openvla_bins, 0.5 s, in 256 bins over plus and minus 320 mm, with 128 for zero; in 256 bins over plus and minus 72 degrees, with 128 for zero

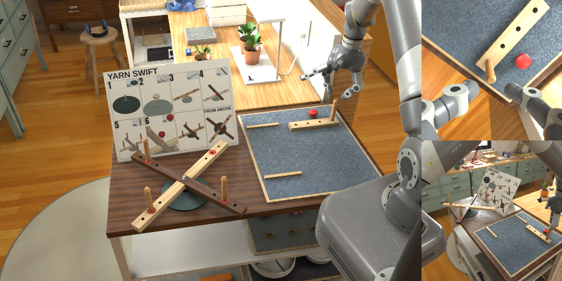R 438 -170 1333, -2 74 67, -73 -46 50, 31, tips 0 -28 176, 30 125 157, 0 26 178, -30 122 159. Base. Camera 885, -4 -77 -64

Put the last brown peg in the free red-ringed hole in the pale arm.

128 137 136 128 128 128 52 128 128 128 128 128 128 128 128 128 128 128 128 128 128 128
